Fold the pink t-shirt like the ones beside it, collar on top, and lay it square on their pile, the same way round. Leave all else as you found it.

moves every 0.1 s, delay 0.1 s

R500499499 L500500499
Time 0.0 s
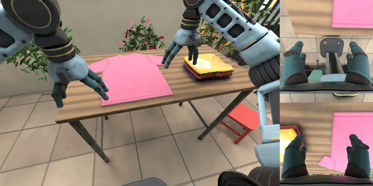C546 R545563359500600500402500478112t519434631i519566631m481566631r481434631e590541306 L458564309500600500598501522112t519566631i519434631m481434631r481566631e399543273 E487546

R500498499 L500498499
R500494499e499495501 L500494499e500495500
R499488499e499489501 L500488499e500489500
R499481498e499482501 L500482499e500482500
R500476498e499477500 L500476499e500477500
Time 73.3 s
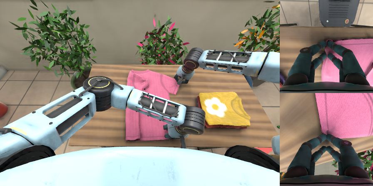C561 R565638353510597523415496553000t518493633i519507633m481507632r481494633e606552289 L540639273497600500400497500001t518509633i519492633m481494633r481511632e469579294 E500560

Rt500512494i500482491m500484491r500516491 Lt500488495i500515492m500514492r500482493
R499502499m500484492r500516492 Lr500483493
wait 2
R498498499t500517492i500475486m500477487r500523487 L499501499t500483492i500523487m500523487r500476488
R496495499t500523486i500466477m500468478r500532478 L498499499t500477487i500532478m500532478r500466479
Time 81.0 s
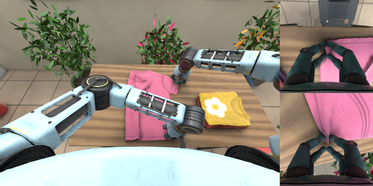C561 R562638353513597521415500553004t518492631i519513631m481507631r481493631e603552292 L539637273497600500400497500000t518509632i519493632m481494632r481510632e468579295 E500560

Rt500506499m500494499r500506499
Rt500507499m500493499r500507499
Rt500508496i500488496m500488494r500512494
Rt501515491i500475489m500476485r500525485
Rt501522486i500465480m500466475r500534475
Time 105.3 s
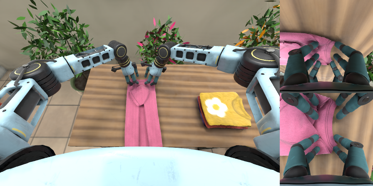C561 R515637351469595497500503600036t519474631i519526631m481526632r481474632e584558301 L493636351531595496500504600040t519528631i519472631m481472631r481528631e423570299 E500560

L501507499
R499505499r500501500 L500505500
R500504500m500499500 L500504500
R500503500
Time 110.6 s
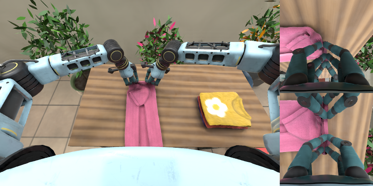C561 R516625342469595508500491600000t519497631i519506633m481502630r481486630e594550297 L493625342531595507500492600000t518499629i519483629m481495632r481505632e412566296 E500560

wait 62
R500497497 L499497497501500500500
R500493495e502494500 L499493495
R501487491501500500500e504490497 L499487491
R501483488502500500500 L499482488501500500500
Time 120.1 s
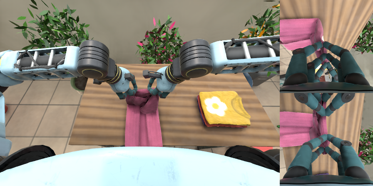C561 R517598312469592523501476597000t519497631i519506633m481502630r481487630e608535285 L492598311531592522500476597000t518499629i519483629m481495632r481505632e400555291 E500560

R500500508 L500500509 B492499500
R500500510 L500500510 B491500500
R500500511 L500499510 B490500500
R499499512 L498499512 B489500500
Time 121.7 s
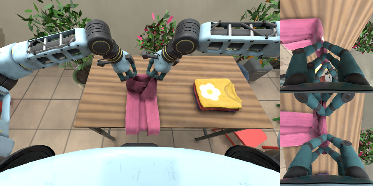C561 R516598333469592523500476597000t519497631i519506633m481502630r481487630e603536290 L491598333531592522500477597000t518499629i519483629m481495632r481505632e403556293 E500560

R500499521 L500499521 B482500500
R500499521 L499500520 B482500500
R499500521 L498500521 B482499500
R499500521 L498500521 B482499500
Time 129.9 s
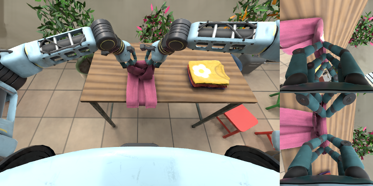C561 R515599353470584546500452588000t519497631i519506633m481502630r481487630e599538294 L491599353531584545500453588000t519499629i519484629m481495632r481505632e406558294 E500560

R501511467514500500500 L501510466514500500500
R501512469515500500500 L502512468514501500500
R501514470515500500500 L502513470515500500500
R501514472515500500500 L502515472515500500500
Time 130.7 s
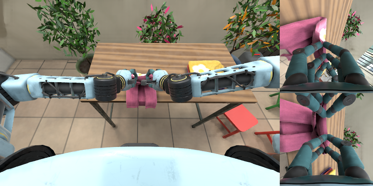C561 R516608333469562572500425566000t519497631i519506633m481502630r481487630e605548291 L492608333530563572500425566000t519499629i519484629m481495632r481505632e400567288 E500560

R501519478516500500500 L501519478515500500500
R501520479516500500500 L501520480515500500500
R501520480516500500500 L501520482515500500500
R501521482515500500500 L501521482516500500500
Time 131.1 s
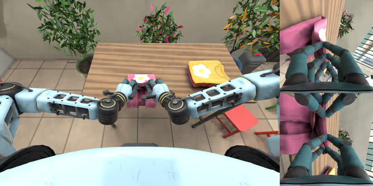C561 R516614326469548582500414550000t519497631i519506633m481502630r481487630e602559292 L492614326531548582500414551000t519499629i519484629m481495632r481505632e401576285 E500560

R501521482515500500500e492539493 L501521482516500500500
R500522483515500500500e495542488 L501522482516500500500
R500522482516500500500e496543484 L501521483516500500500
R501521483515499500500e496538483 L501520485515500500500
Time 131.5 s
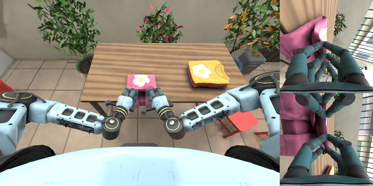C561 R516620320469534589500407536000t519497631i519506633m481502630r481487630e599572290 L493620320530535589500407536000t519499629i519484629m481495632r481505632e404584282 E500560

R501519485513499500500e497533482 L500518486513501500500
R501516488511500500500e497526485 L500516489511500500500
R501513490509500500500e497521486 L500513490509500500500
R500510492508500500500e498516489 L500510492507500500500
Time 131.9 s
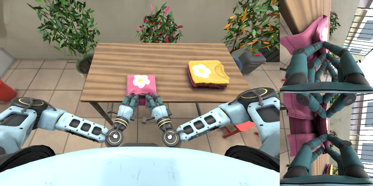C561 R516628315469517594500402518000t519497631i519506633m481502630r481487630e598584284 L493628315531517594500402518000t519499629i519484629m481495632r481505632e407590280 E500560

R500507494506500500500e499512491 L501507493505500500500
R500504496e500507494 L500504496503500500500
hold
L500500499
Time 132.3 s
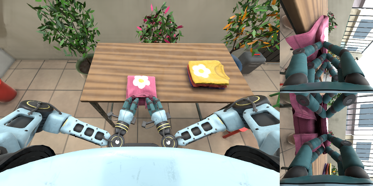C561 R517631313469510595500401510000t519497631i519506633m481502630r481487630e597589281 L493631313531511595500401511000t519499629i519484629m481495632r481505632e410593279 E500560

hold
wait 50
R500501498501500500500 L500501498501500500500
R500502496502499500500e502505494 L500502496503500500500
R501503495504499500500e502508491 L501504494504500500500
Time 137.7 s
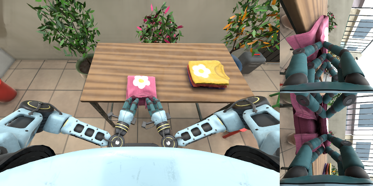C561 R517631313469510595500401510000t519497631i519506633m481502630r481487630e597589281 L493631313531510595500401511000t519499629i519484629m481495632r481505632e410593279 E500560

R501504494505500500500e502509489 L501504494505500500500
R502504494505500500500 L500504494504500500500
R501503495 L500503495504501500500
R501502497502500500500 L500502496
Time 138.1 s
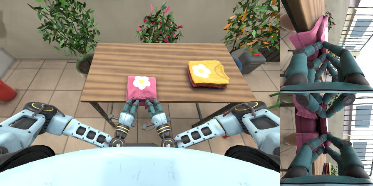C561 R517632311469504595500400505000t519497631i519506633m481502630r481487630e597592278 L493632311531505595500400505000t519499629i519484629m481495632r481505632e411595278 E500560

hold
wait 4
Rt500520488i500467477m500475482r500527485 Lt500486491i500525488m500530479r500470480
Rt500505495i500485490m500492493r500513494 Lt500501497i500513495m500512491r500488491
Rt500488499i500508497m500513500r500496500 Lt500513501i500498501m500490498r500510498
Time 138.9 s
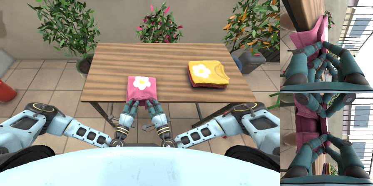C561 R517633311469503595500400504000t519497631i519506633m481502631r481487630e597592277 L493633311532504595500400504000t519499629i519484629m481495632r481505632e412596278 E500560

Rt500483500i500517499m500520501r500489502 Lt500520502i500492502m500482499r500518499
Rt500484501i500517500m500521501r500487502 Lt500523502i500489502
Rm500513500r500491501 Lt500513501i500493502
Rm500505500r500497500 Lt500504500
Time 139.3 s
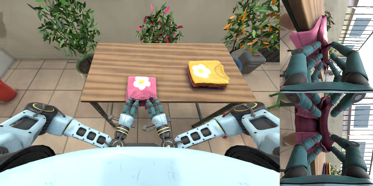C561 R517633311469503595500400504024t519479631i519520631m481521631r481478631e597592277 L493633311532504595500400504028t519522631i519478631m481480631r481520631e412596278 E500560

hold
R499499498m500499500 L499499498
R499499497501500500500e501504496 L499499495501499500500
R499498494502500500500e502506493 L498498492
R499498491e502508490 L499498489502499500500
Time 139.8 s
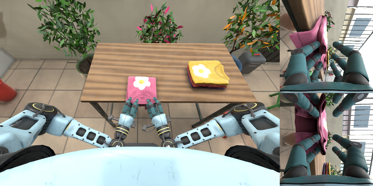C561 R517633310469503595500400504030t519477631i519523631m481524631r481477631e597593277 L493633310531503595500400504030t519523631i519477632m481477631r481523631e412596278 E500560

R498498488502500501500e501507491 L499498488
R498498487 L499499487
R499499487 L499499487501500500500i500500499e498505490
R499500487 L500500487e497507487
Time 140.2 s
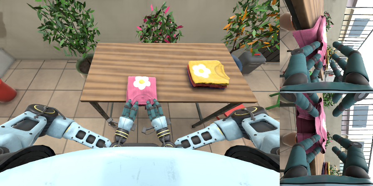C561 R516632307469501595501400502030t519477631i519523631m481523631r481477631e598595274 L493632306530502595500400502030t519523631i519477632m481477631r481523631e412597277 E500560

R500502487501500500500 L500501487e497507487
R500503486e500507492 L500502487501500500500
R501503486e502507489 L500503487
R501503486e503507487 L501504486e501507491
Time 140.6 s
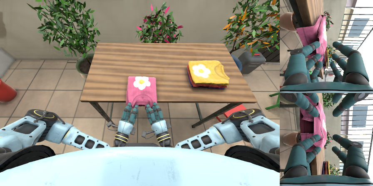C561 R516632303469500595501400501030t519477631i519523631m481523631r481477631e597597272 L493632302530502595500400502030t519523631i519477631m481477631r481523631e411600273 E500560

R501502488501500500500e502506489 L501503487e500507489
R500502490 L501502490501500500500e498506488
R500502493 L500502493e498504491
hold
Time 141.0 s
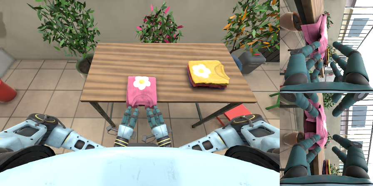C561 R517633299469500595501400500030t519477631i519523631m481523631r481477631e598599268 L493633298530501595500400501030t519523631i519477631m481477631r481523631e411602269 E500560

hold
hold
hold
R500501499t500494500i500505500m500505500r500495500 L500501499t500506500i500494500m500494500r500507500
R500503499t500482500i500517500m500517500r500483500 L500503500t500518500i500482500m500482500r500519500
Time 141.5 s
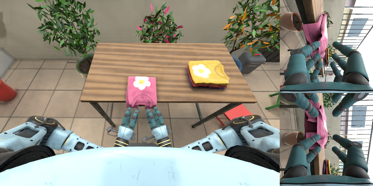C561 R517634298469500595501400500030t519477631i519523631m481523631r481477631e598599268 L493634297531501595500400500031t519523631i519476631m481477631r481523631e411602268 E500560

R499506499500501500500t500472500i500528500m500528500r500472500 L500506500t500529500i500471500m500471500r500529500
R499508500t500476500i500525500m500525500r500475500 L500508500t500524500i500475500m500475500r500524500
R499511500500501499500t500486499 L500511500
R499512501500501499500 L500513501500499499500
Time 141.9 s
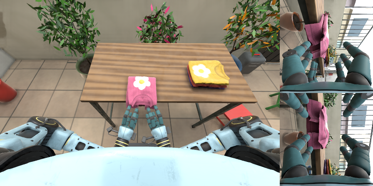C561 R517636298470500595501400500084t519449632i519549632m481549631r481451632e597600268 L493636298530500595500400500086t519552631i519450631m481450632r481550631e412603268 E500560

R499513503 L500514503r500503500
R499513504500501500500 L500513505i500499500
R500513506m500501500 L500513507
R500513508 L500512509
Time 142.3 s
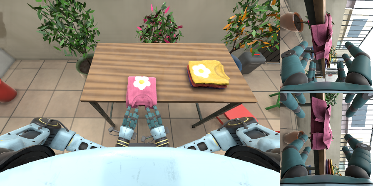C561 R516640299471500596500400500091t519446631i519553631m481553631r481447631e595602267 L493640299530500596499400500092t519554631i519446631m481446631r481554631e413604267 E500560

R500511511 L500511512
R500510513 L501510514
R500508515 L500508515
R501506516 L500506516
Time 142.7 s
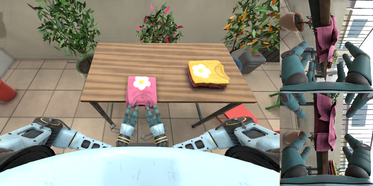C561 R516645304471499596500400500091t519446631i519553631m481554631r481447631e593602267 L493645304530500596499400500092t519554631i519446631m481446631r481554631e415605268 E500560

R500504516 L500503516
R500501516e499496509 L499500516
R499497515 L499496515
R499492512 L499493513
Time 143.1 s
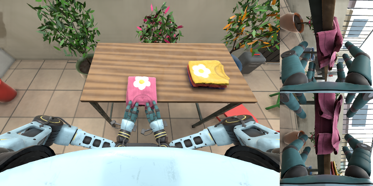C561 R516646310471500596500400500091t519446631i519553631m481554631r481447631e593602269 L493646309530500595499400500092t519554631i519446631m481446631r481554631e415604269 E500560

R500488509 L500489510e497493508
R501485505 L501487506
R501484502 L500486502
R500485499 L500485498
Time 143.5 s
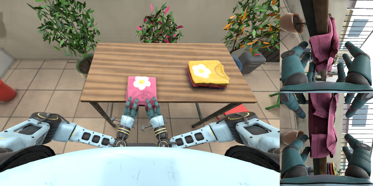C561 R516642313471500596500400500091t519446631i519553631m481554631r481447631e594600271 L493643313530500595499400501092t519554631i519446631m481446631r481554631e414602271 E500560

R499487496 L500486496
R499489494 L500489495
R499492494 L500492495
R500494496 L500494496
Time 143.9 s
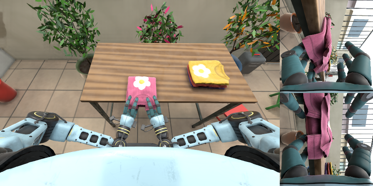C561 R516638312471500596500400500091t519446631i519553631m481554631r481447631e596598271 L493638312530501596499400501092t519554631i519446631m481446631r481554631e412601272 E500560

L500496497
R500498498
hold
hold
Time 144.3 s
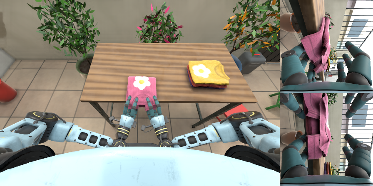C561 R516637311471500596500400500091t519446631i519553631m481554631r481447631e596598271 L493637311530500596499400501092t519554631i519446631m481446631r481554631e412600272 E500560

hold
R500500500t500505500i500496500m500495500r500504500 Lt500495500i500505500m500505500r500495500
R500501500 L500501499
R500502500t500505500i500496500r500504500 Lt500495500i500505500m500505500
R500504499t500505500i500496500m500495500r500504500 L500502499t500495500i500505500m500505500r500495500
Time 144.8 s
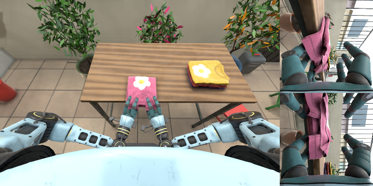C561 R516637311471500596500400500084t519450631i519550631m481550631r481449631e596598271 L493637311530500596499400500084t519550631i519449631m481450631r481551631e412600272 E500560

R500504499t500505500i500496500m500495500r500504500 L500503499500500501500t500495500i500505500m500505500r500495500
R500504499t500505500i500496500m500495500r500505500 L500503499t500495500i500505500m500505500r500495500
R500503499t500505500i500496500m500495500r500505500 L500503499t500495500i500505500m500505500r500495500
R500502499t500505500i500496500m500495500r500505500 Lt500495500i500505500m500505500r500495500
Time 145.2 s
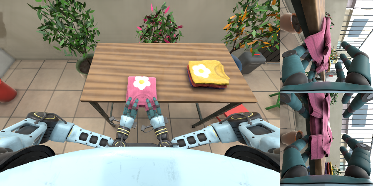C561 R516638311471500596500400500074t519456631i519546631m481545631r481454631e596599271 L493638311530500596500400500073t519544631i519455631m481455631r481545631e412601271 E500560

Rt500505500i500496500m500495500r500505500 Lt500495500i500505500m500505500r500495500
Rt500505500i500496500m500495500r500505500 Lt500495500i500505500m500505500r500495500
Rt500505500i500496500m500495500r500505500 Lt500495500i500505500m500505500r500495500
Rt500505500i500496500m500495500r500505500 Lt500495500i500505500m500505500r500495500
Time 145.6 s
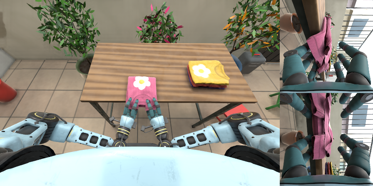C561 R516639311471500596500400500063t519463631i519542631m481539631r481460631e596599271 L493639311530501596500400500061t519538631i519460631m481461631r481540631e412601271 E500560

Rt500505500i500495500m500495500r500505500 Lt500495500i500505500m500505500r500495500
Rt500505500i500495500m500495500r500505500 Lt500495500i500505500m500505500r500495500
Rt500505500i500495500m500495500r500505500 Lt500495500i500505500m500505500r500495500
Rt500505500i500495500m500495500r500505500 Lt500495500i500505500m500505500r500495500
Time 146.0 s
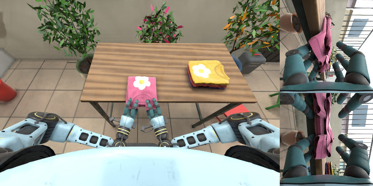C561 R516639311471500596500400500052t519469631i519537631m481534631r481465631e596599271 L493639311530501596500400501050t519532631i519466631m481466631r481534631e412601271 E500560

Rt500505500i500495500m500495500r500505500 Lt500495500i500505500m500505500r500495500
Rt500505500i500495500m500495500r500505500 Lt500495500i500505500m500505500r500495500
Rt500505500i500495500m500495500r500505500 Lt500495500i500505500m500505500r500495500
Rt500505500i500495500m500495500r500505500 Lt500495500i500505500m500505500r500495500
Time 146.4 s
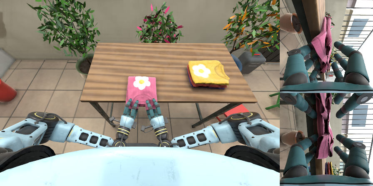C561 R516639311471500596500400500040t519475631i519531631m481528631r481470631e596599271 L493639311530501596500400500038t519525631i519471631m481471631r481529631e412601271 E500560

Rt500505500i500494500m500495500r500506500 Lt500495500i500505500m500505500r500494500
Rt500505500i500494500m500495500r500506500 Lt500495500i500505500m500506500r500494500
Rt500505500i500494500m500495500r500506500 Lt500495500i500505500m500505500r500494500
Rt500505500i500494500m500495500r500506500 Lt500495500i500505500m500505500r500494500
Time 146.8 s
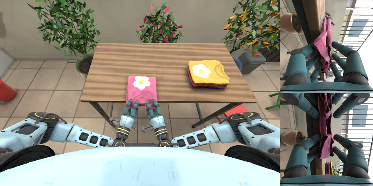C561 R516639311471500596500400500028t519481631i519525631m481523631r481477631e596599271 L493639311530501596500400501026t519519631i519477631m481478631r481522631e412601271 E500560

Rt500505500i500494500m500495500r500506500 Lt500495500i500505500m500506500r500494500
Rt500505500i500494500m500495500r500506500 Lt500495500i500505500m500506500r500494500
Rt500505500i500494500m500495500r500506500 Lt500495500i500505500m500506500r500494500
Rt500505500i500494500m500495500r500506500 Lt500494500i500505500m500506500r500494500
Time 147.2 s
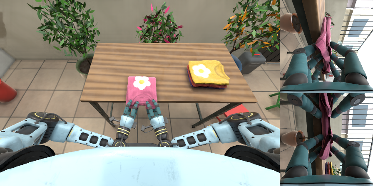C561 R516639311471500596500400500015t519487631i519518631m481517631r481484631e596599271 L493639311530501596500400500014t519513631i519482631m481484631r481516631e412601271 E500560

Rt500505500i500494500m500495500r500506500 Lt500494500i500505500m500506500r500494500
Rt500506500i500494500m500494500r500506500 Lt500494500i500505500m500506500r500494500
Rt500506500i500493500m500494500r500506500 Lt500494499i500506499m500507499r500493499
Rt500507499i500492499m500494499r500507499 Lt500493499i500507499m500508499r500492499
